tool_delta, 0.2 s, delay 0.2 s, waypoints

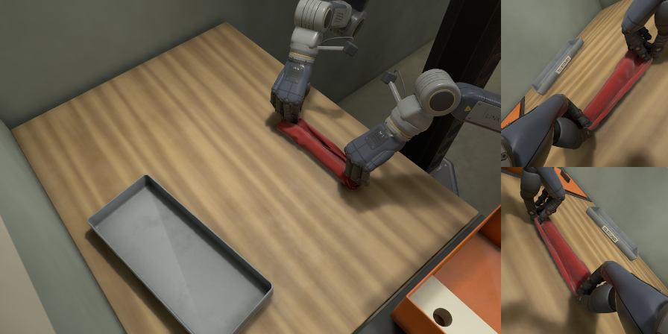R 76 734 679, 0 100 0, -45 0 -89, 0, tips 16 40 125, 21 53 126, 7 50 127, -12 47 122, -28 49 109. L 202 729 505, 1 100 0, 94 0 33, 0, tips 14 -40 124, 22 -51 126, 2 -49 126, -12 -47 121, -28 -49 109. Base. Camera 1574, -4 81 58, 100 5 0

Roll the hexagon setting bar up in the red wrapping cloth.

R500500500t504535482i498481491m497487493r500500500l500501501 L500500501500500500500t505468484i497519491m503509495r500499501l500499500 B500500500
